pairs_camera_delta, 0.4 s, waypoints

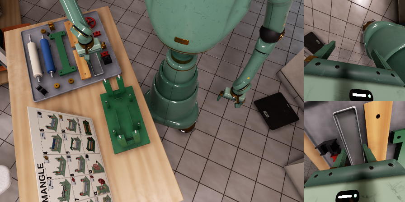R -298 -214 1067, 0 41 91, -93 34 -16, 49. L 463 6 1258, -1 42 91, -94 -30 14, 110. Base. Camera 1765, 1 -42 -91

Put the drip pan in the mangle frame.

R: position x=+0 y=-11 z=-24 grip=-6 | L: position x=+0 y=+0 z=+0 | base forward=+0 left=+0 turn_left=+0.0
